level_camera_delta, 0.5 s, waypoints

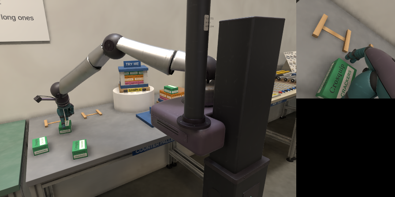R -470 409 935, 0 100 -1, -34 0 94, 96, tips 15 -13 123, 24 106 124, 6 107 125, -10 40 66, -21 39 59. Base. Camera 1275, -1 29 96, 100 3 0

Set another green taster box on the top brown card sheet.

R501509501501500500500t500500500m500500500r500500500l499500500 B500500500
